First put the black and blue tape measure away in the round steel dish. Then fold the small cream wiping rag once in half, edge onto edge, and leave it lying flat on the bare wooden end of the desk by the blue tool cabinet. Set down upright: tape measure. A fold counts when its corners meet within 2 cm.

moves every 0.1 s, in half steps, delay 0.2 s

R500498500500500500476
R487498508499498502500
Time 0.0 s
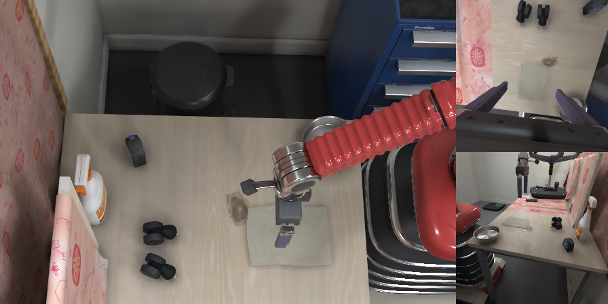C567 R545895377500600500502500600128

R467502523499496504500
R444506541498494506500
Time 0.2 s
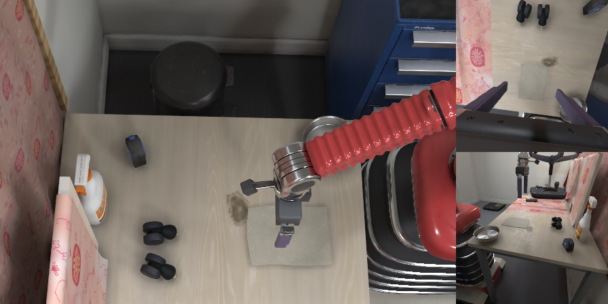C567 R544895377500600500501500600127

R427512556500490506500
R417514565499488508500
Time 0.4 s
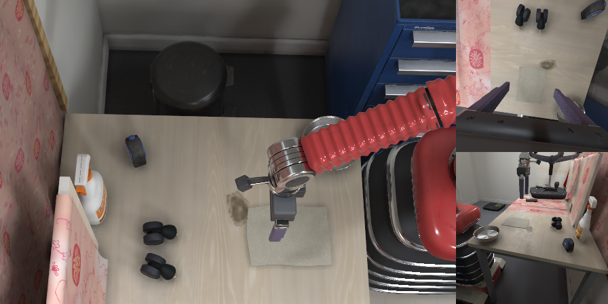C567 R539896381498600499499501600108

R414516570499488510500
R414514570498490512500
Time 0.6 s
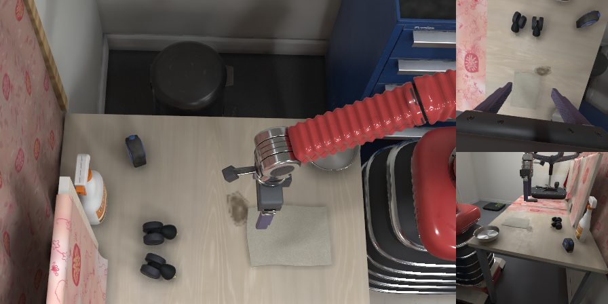C567 R530897388496600499494501600104

R415516571499488510500
R414518570499488510500
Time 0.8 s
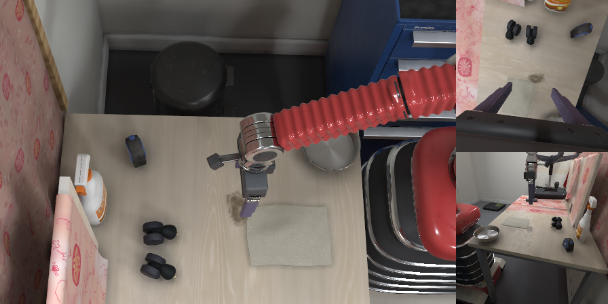C567 R521899396492600498491501600104

R411522572498488512500
R407522570498490512500
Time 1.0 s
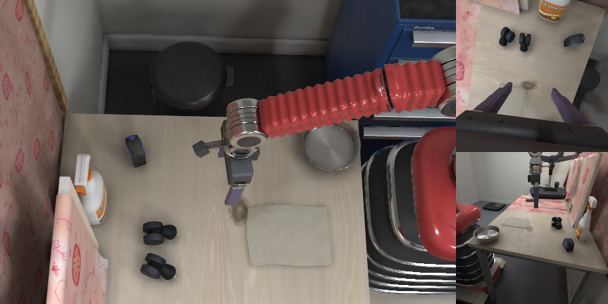C567 R512902403489599497486502599104

R405520570499490510500
R408518569499490508500
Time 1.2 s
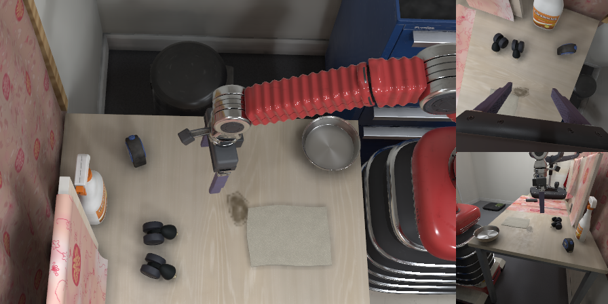C567 R502904411486599495482502598104

R415516565499490510500
R417522561501490511500
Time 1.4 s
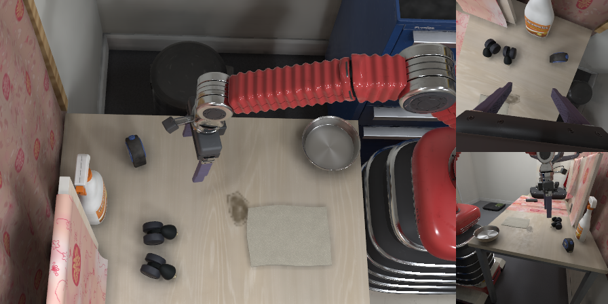C567 R493906418484599494478502598104

R416530556500490513500
R417546548498488512500
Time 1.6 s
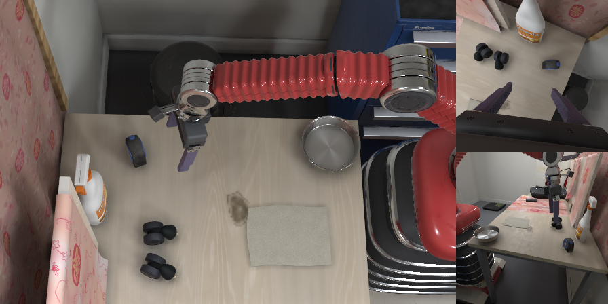C567 R484909425481598493474502597104

R424556538498486514500
R444558524498486512500
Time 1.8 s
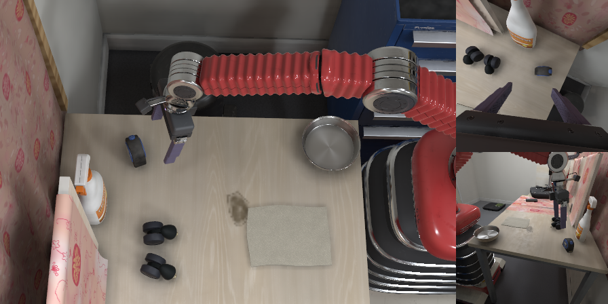C567 R475913430478597492470501595104

R465548511498488512500
R482530503
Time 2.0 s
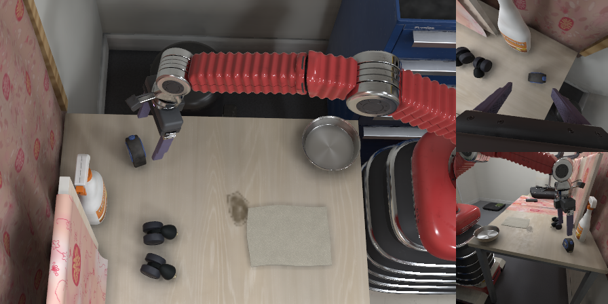C567 R469920433475596490465501594104

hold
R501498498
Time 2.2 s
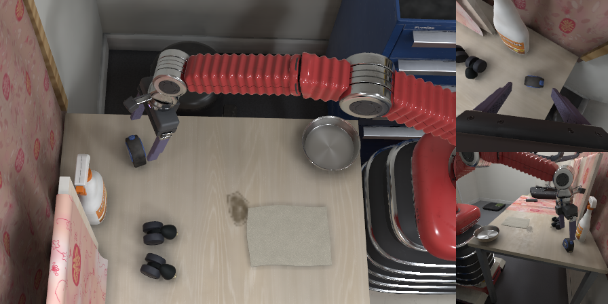C567 R467925434472595488462500593104

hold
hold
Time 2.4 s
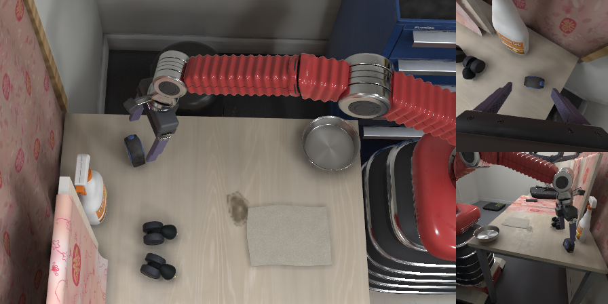C567 R467925433472595488462500593104

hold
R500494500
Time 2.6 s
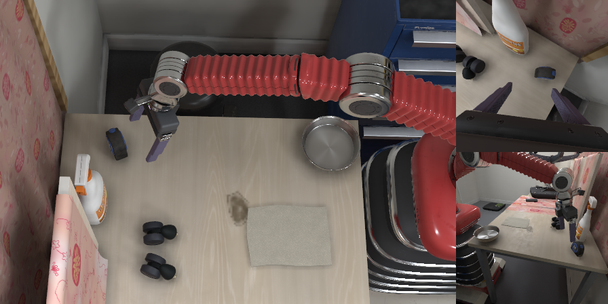C567 R467925433472595488462500593104

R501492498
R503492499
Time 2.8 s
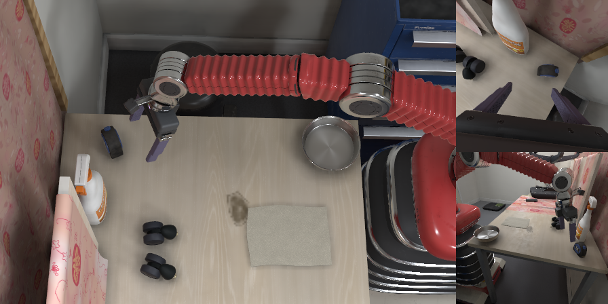C567 R467925433472595488462500593104

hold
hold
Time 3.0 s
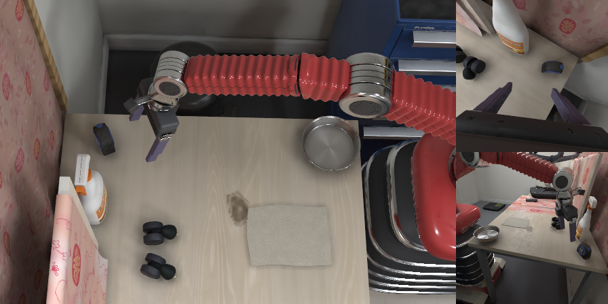C567 R467924433472595488462500593104

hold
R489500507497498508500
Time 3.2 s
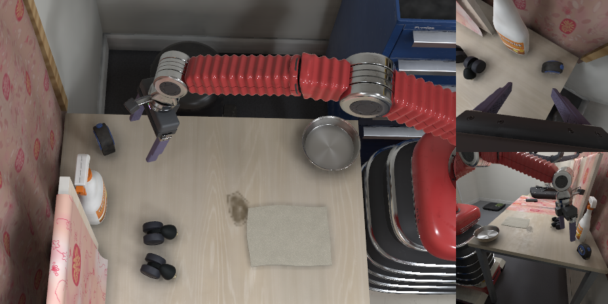C567 R467924433472595488462500593104

R479506512493498515500
R472508520491498520500
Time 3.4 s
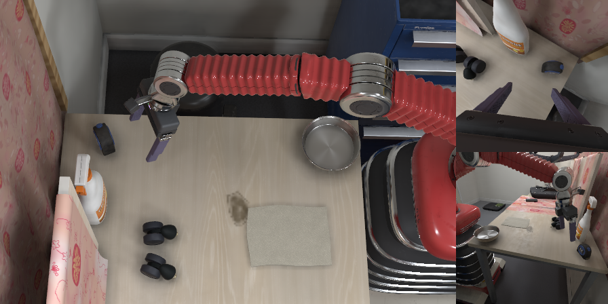C567 R466924434470595488462500592104

R470508522490498524500
R467510525489498526500
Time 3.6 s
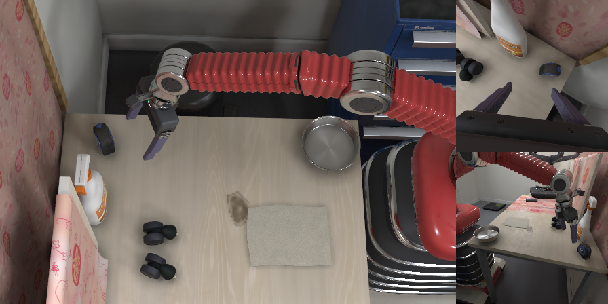C567 R463926435464592484461500592104

R465510524487498527500
R467510525487498527500
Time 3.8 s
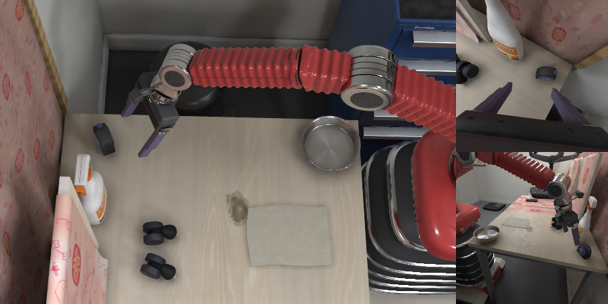C567 R460927438456588481460500592104

R467510523489498528500
R468512521489498526500
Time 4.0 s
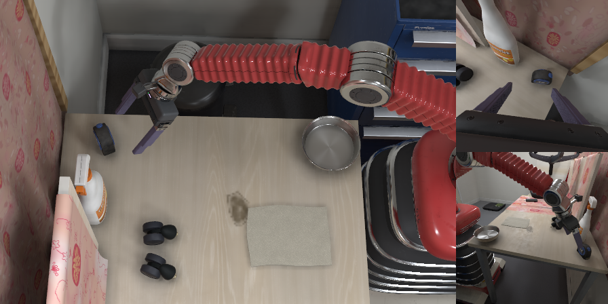C567 R456929441448582476460501591104

R466518514490498524500
R459530503493498515500
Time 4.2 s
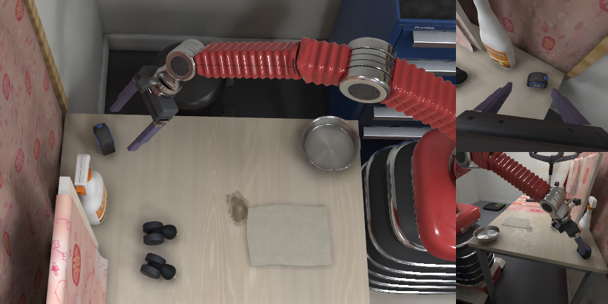C567 R453930443441576473459500591104

R453540491
R453546482499500502500
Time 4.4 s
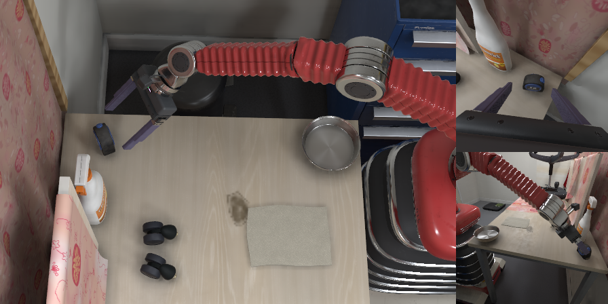C567 R448933444437571471458500591104

R459542482
R469534486
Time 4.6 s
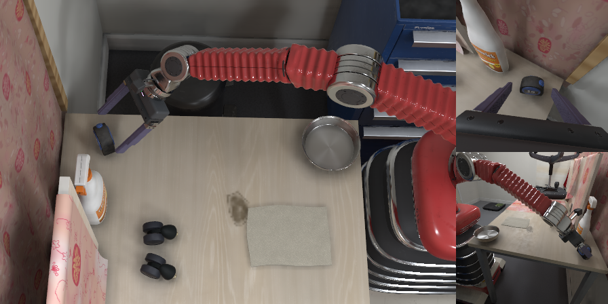C567 R443939442437571470458500591104

R477522488
R485508493
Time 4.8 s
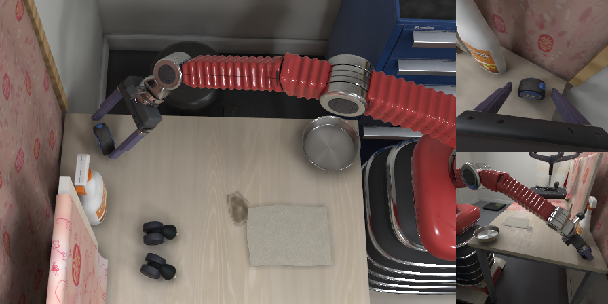C567 R440943440436571470458500591104

hold
hold
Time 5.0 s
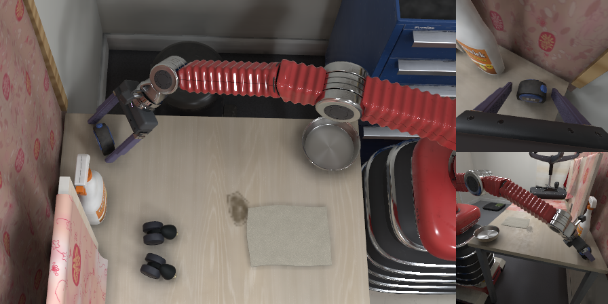C567 R438945439436571470458500591104

R500496500499500502460
R500496500500500500460
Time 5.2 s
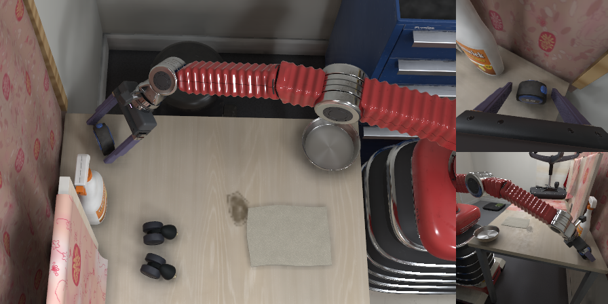C567 R438945439436571470458500591104

R502496501500500500460
R502496501500500500460
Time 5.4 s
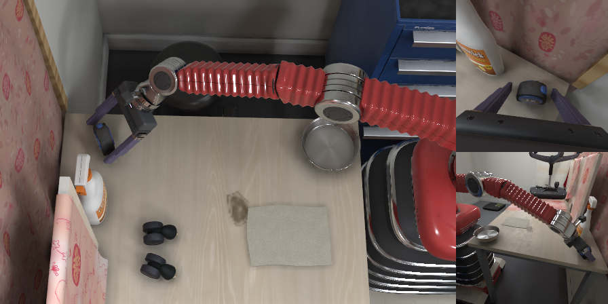C567 R438945439436571470458500591101

R502496501500500500460
R500496500500500500460
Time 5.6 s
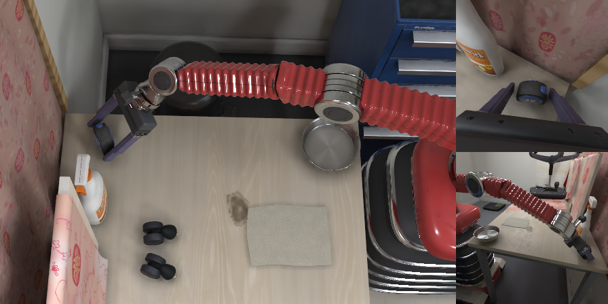C567 R438945439436571470458500591083

R500496500500500500460
R500496500500500500490
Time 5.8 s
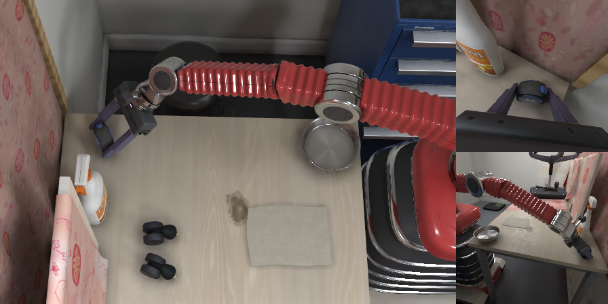C567 R438945439436571470458500591072

R500496500500500500490
R500496500500500500490
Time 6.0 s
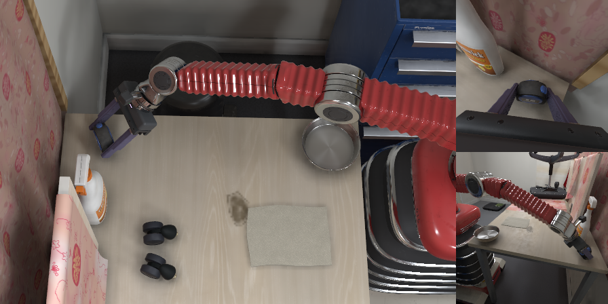C567 R438945439436571470458500591072

hold
hold
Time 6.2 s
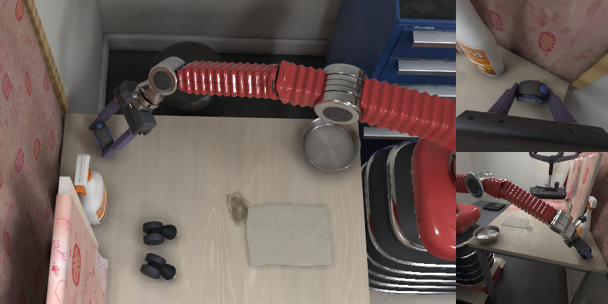C567 R438945439436571470458500591072

hold
hold
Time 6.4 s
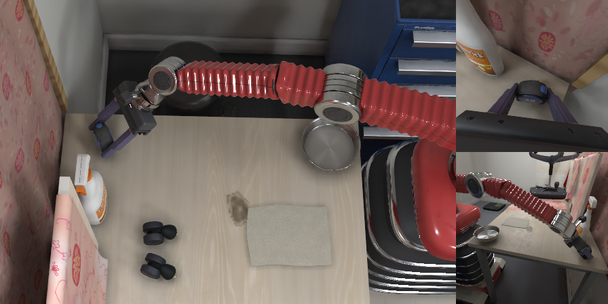C567 R438945439436571470458500591072

hold
R502472501
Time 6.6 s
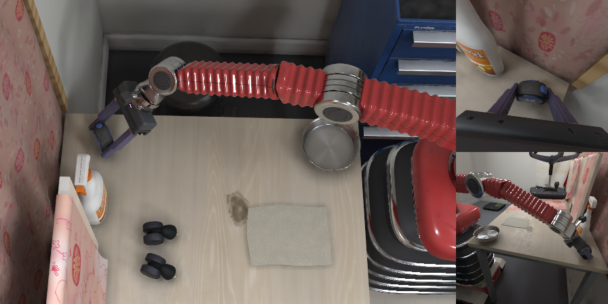C567 R438945439436571470458500591072

R502444501500498500500
R506408502499492502500
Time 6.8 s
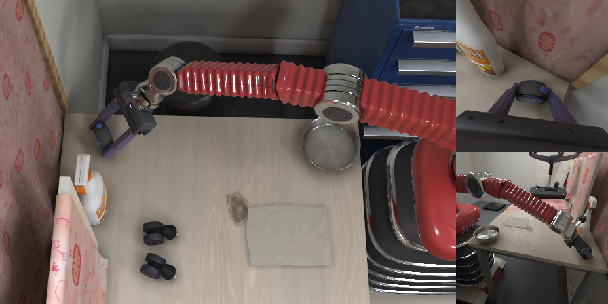C567 R438944439436571470458500591072

R514400502500486500500
R534418501500484500500
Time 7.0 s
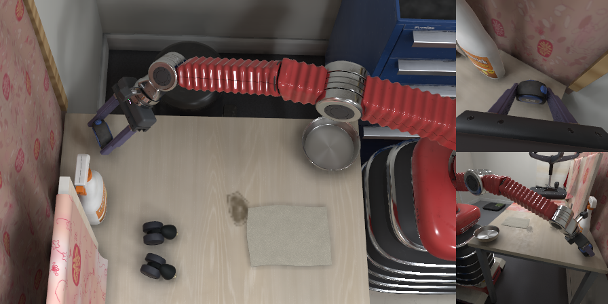C567 R438936440437571469456500590072

R551454498500486500500
R560472497500490500500
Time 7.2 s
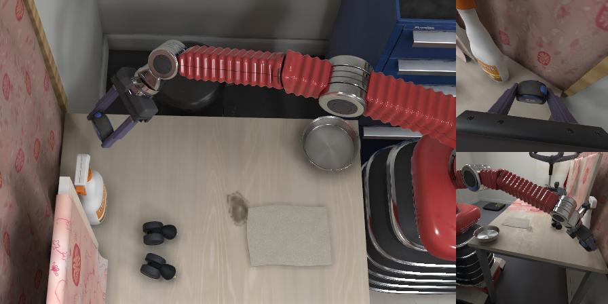C567 R441927440439571465451500587072

R571478496500490500500
R586488495500488500500
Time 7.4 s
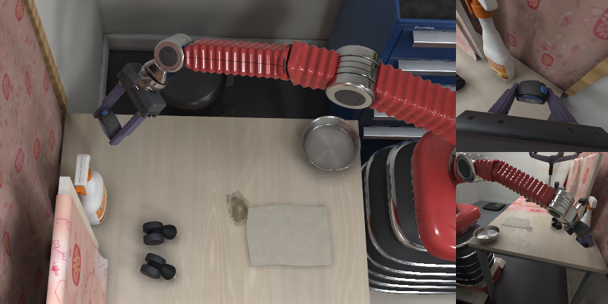C567 R447924439439570463448500585072

R598492497501486498500
R608494498501484498500
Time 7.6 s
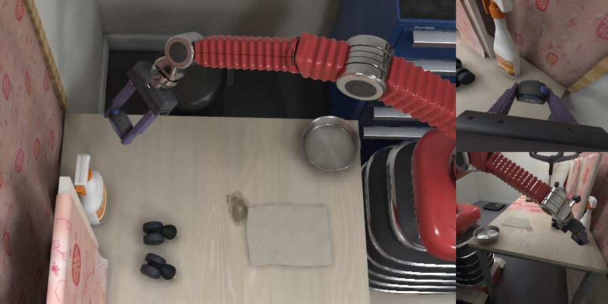C567 R456923439440570461444499583072

R614494500501484498500
R617494497499484497500
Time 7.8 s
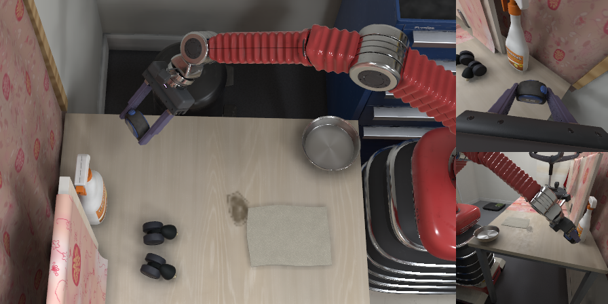C567 R466923438443570458440499580072

R616494494499484497500
R616494492501482498500
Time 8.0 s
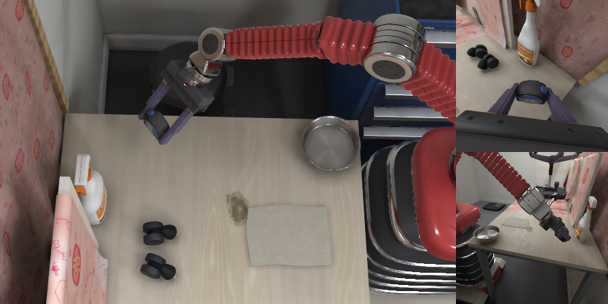C567 R479923438445571455436499577072

R618494493501482498500
R620492495499484497500
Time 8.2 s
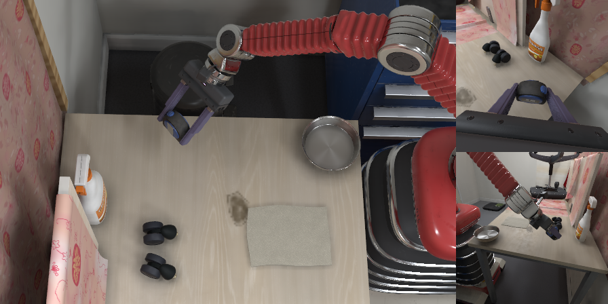C567 R491922437448571452432499573072

R620494495498484499500
R617496497500482500500
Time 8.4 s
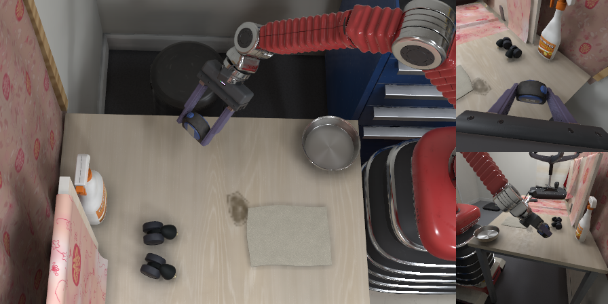C567 R503922437451571449428499569072

R617500497501482498500
R616502494499484497500
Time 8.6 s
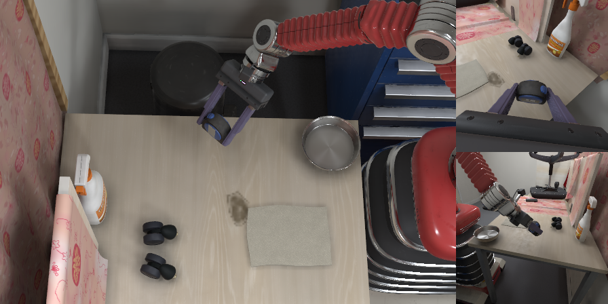C567 R515922436453570447424499565072

R618502495499484497500
R618498495501482498500
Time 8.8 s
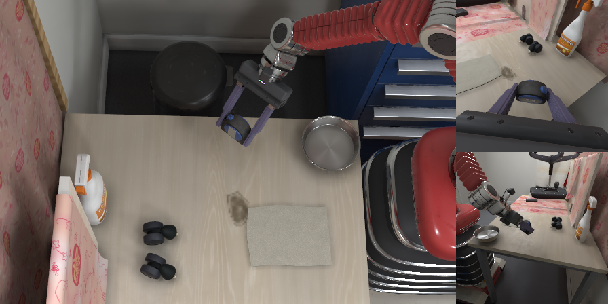C567 R527922435456570444421499561072

R617494497501482498500
R616494498499484497500
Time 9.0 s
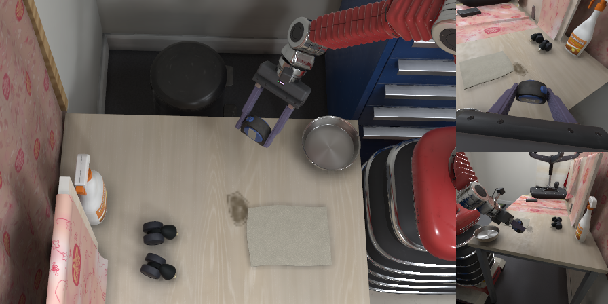C567 R540923435460571442417499556072

R616494498499484497500
R615496496500482500500
